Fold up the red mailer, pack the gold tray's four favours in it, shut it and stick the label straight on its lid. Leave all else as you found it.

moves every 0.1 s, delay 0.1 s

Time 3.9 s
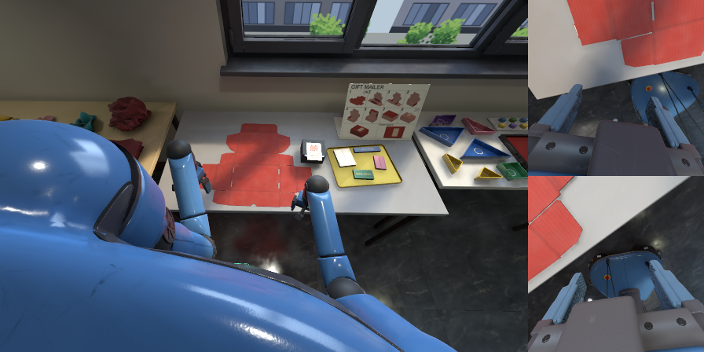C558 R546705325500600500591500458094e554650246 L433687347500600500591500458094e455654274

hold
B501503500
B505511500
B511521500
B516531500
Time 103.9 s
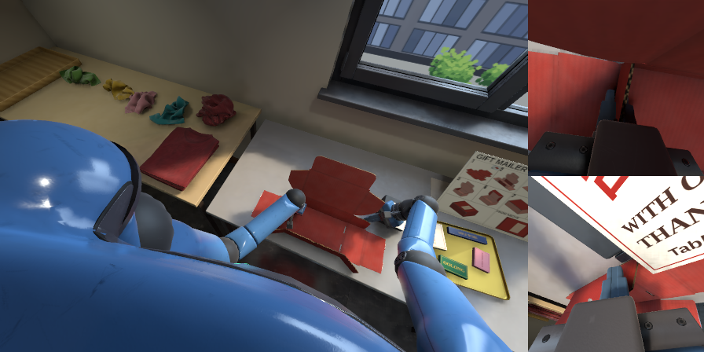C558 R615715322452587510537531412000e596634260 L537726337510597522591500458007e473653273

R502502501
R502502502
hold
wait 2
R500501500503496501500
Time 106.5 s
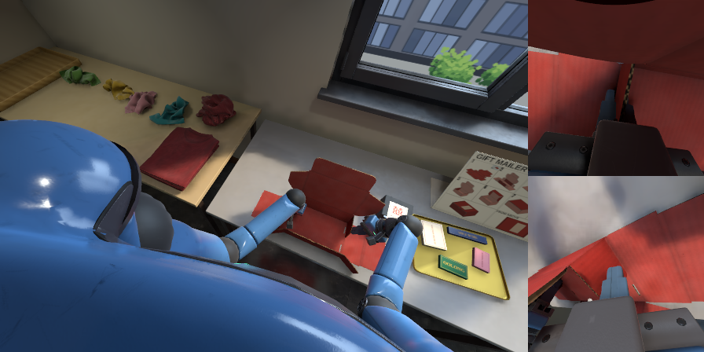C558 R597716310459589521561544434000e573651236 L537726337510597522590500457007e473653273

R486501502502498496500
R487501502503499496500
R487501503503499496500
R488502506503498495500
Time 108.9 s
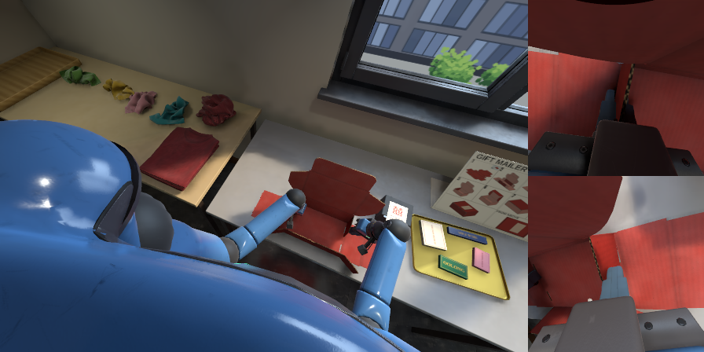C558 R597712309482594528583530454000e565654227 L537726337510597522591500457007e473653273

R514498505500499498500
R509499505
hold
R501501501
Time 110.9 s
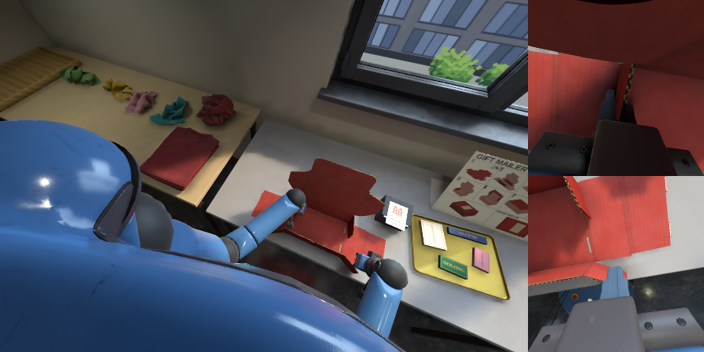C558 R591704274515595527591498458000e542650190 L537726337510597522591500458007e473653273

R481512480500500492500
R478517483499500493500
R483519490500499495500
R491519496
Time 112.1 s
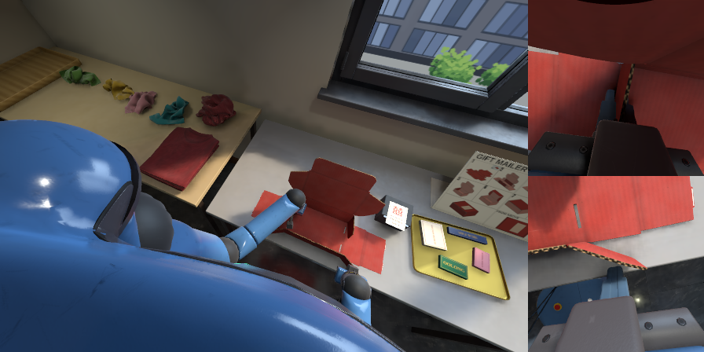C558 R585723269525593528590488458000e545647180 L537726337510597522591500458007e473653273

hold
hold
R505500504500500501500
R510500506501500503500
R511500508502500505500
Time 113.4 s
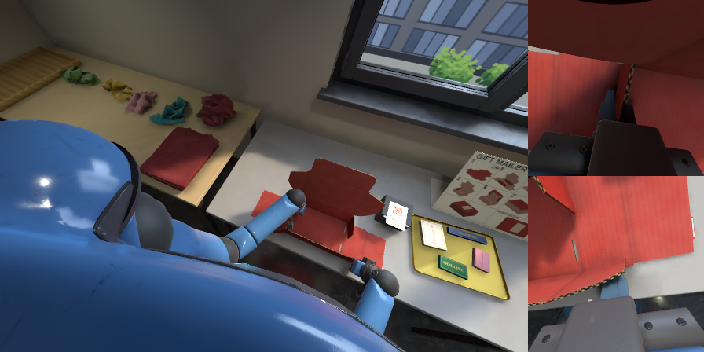C558 R595723279503593536590513459000e543652199 L537726337510597522591500458007e473653273

R500500519501500511500
R497500519500499511500
R495501517499498510500
R493501517498498509500
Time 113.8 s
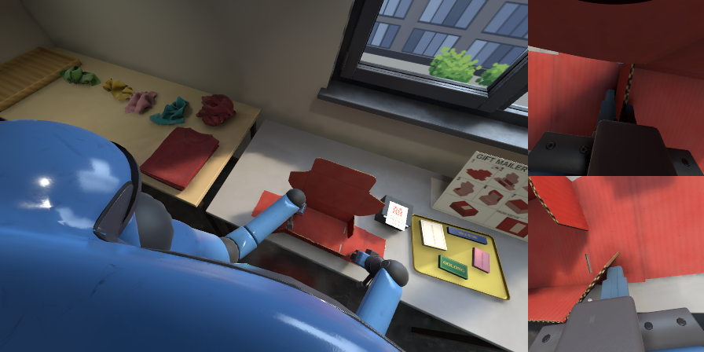C558 R594722286488593536588527460000e549654207 L537726337510597522591500458007e473653273

R492501517497499509500
R493500518497498508500
R494500519497498507500
R493500517495498506500
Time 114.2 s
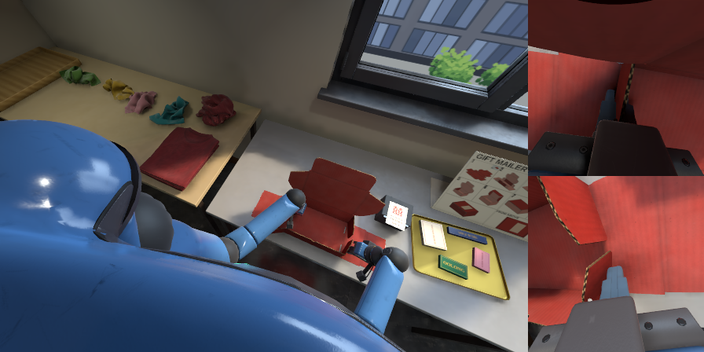C558 R591722293477592532585535461000e554655212 L537726337510597522591500458007e473653273

R491500513494497505500
R488500511494497504500
R487501510494497503500
R486502508493497503500
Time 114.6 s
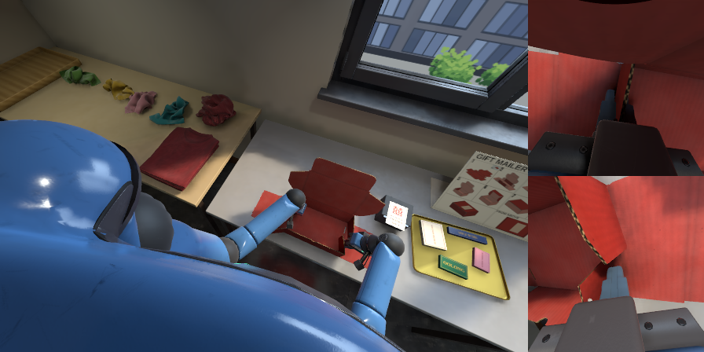C558 R586722298470593522584537461000e560655219 L537726337510597522591500458007e473653273

R486502505493497502500
R486502502493498501500
R487502499494498500500
R488502497495498499500
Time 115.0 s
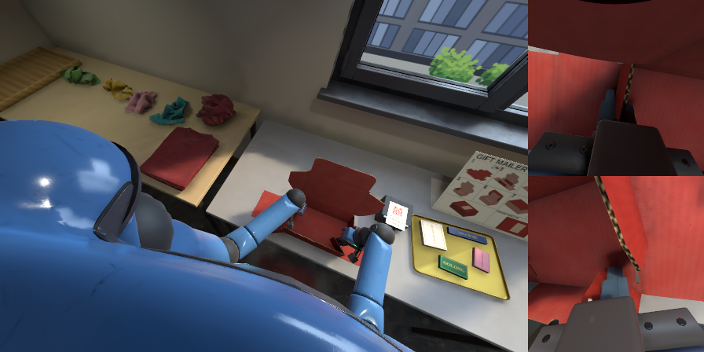C558 R580723299467594511585534460000e562655223 L537726337510597522591500458007e473653273

R489502496495499499500
R489502495496499499500
R491501496497499499500
R500500500500500501500
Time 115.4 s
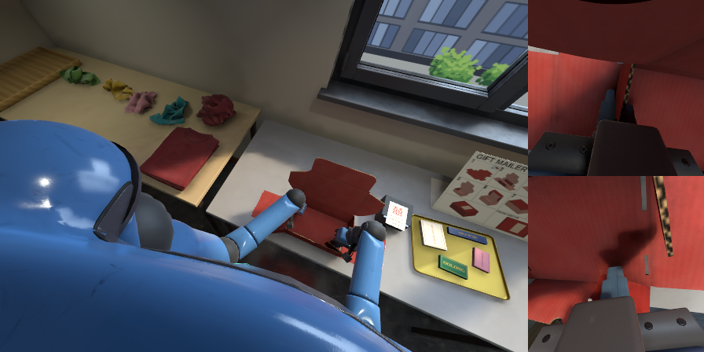C558 R574723297469595504587530460000e561655223 L537726337510597522591500458007e473653273

R510498505503501502500
R515498507505502503500
R515498507506502503500
R516498504507502502500
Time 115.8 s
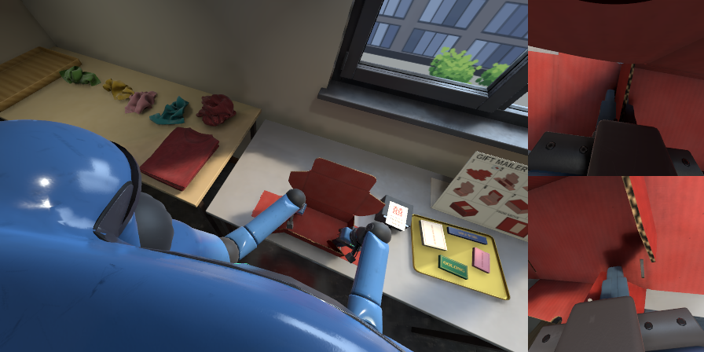C558 R578722298467594510585535460000e561655223 L537726337510597522591500458007e473653273

R517497501507502501500
R517497499507503501500
R517497498507503501500
R515498494507502501500
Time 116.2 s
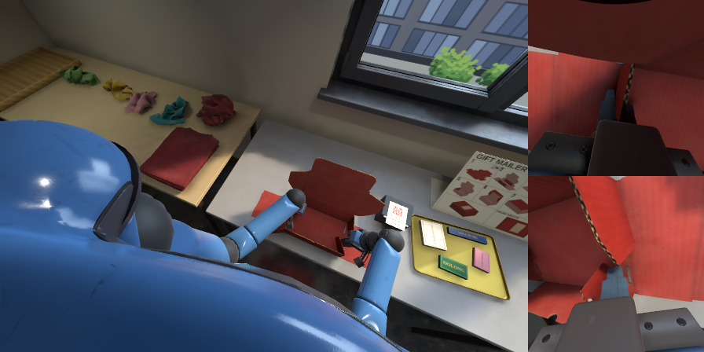C558 R586721298465591522583541461000e561655222 L537726337510597522591500458007e473653273

R513498492506502501500
R510498490505502501500
R508498489505502501500
R506499487504502501500
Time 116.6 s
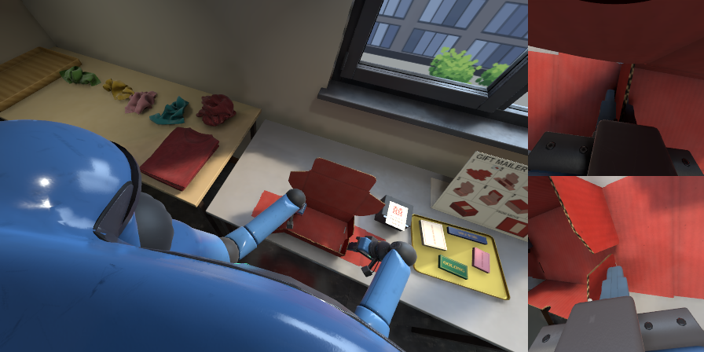C558 R591719293464588532581546463000e558655217 L537726337510597522591500458007e473653273

R505499488503502501500
R503500493501501501500
hold
hold
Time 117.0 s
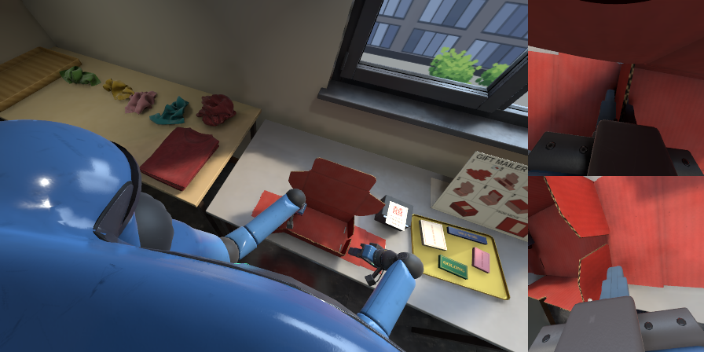C558 R592719290464586536580548463000e556655215 L537726337510597522591500458007e473653273

hold
R507498501502501502500
R514495501505502504500
R519493501507502505500
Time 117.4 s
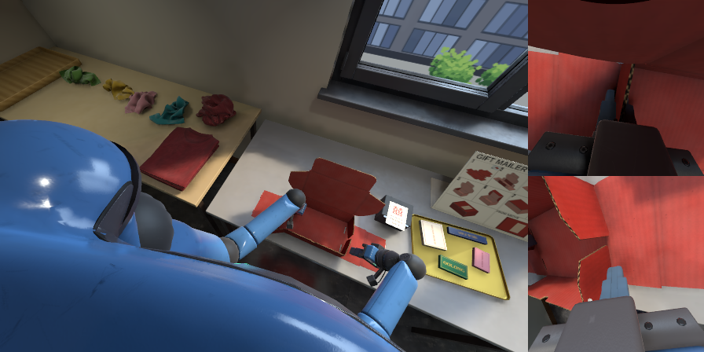C558 R594718290463585538578551464000e557655215 L537726337510597522591500458007e473653273

R521492501507503505500
R523493500507503505500
R524495499507503506500
R523497497507503507500
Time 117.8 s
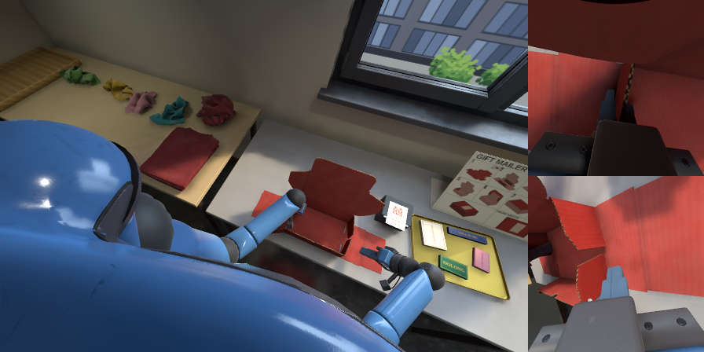C558 R603714289458577549572561467000e561655218 L537726337510597522591500458007e473653273

R523498496507503507500
R525498495507504506500
R525498494506504507500
R524498493506503507500
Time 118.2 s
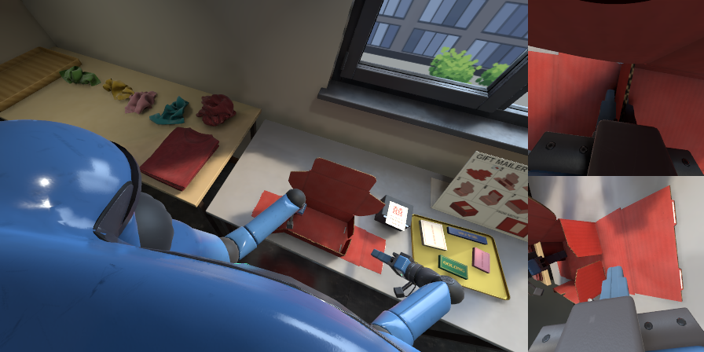C558 R613713287454566559564571470000e569654221 L537726337510597522591500458007e473653273

R525499493506503507500
R524500492506503507500 L500509500501499498500
R523500492506503506500 L499507500500499497500
R520502493505504506500 L499506500499499496500
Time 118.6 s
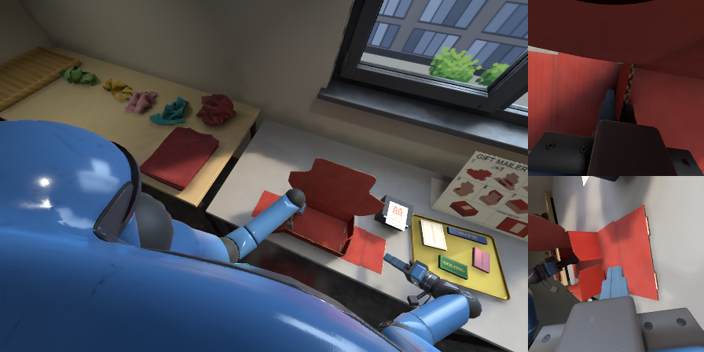C558 R625712282450553569553582476000e583651223 L537726337511597521591499458007e472653272

R519505494504504505500 L499505500499499495500
R518506495504503505500 L499504500499499494500
R516506495504503504500 L499504500499499494500
R509504497502502502500 L499504500499499494500
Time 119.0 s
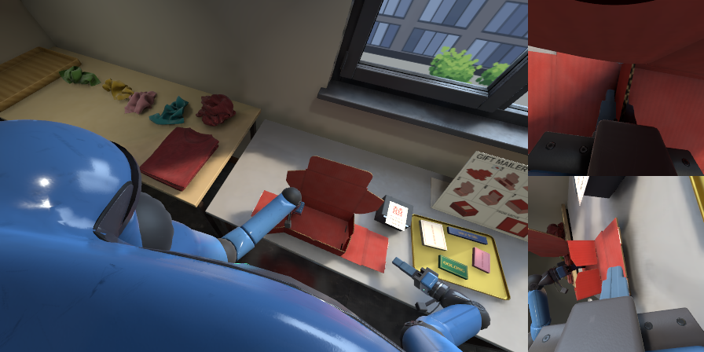C558 R632714280449544574545587479000e593647223 L536725337516597518590493458007e471654272

L499504500499499494500
R500500501 L499504500499499494500
L499504499499499494500
L499504499499500494500
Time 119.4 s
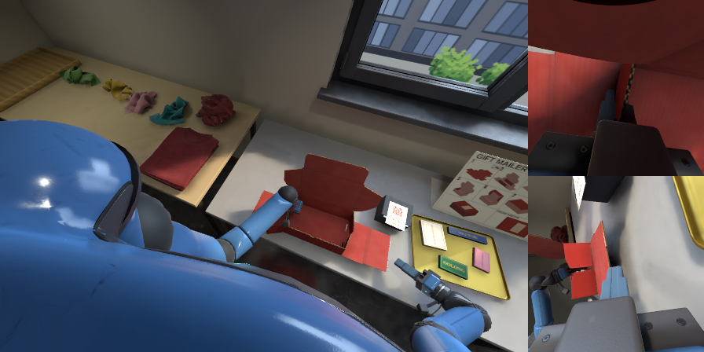C558 R633715279450543575544587479000e597645223 L536725337522596515590486459007e469654271

L499504499500499494500
hold
hold
L499505499501500496500
hold
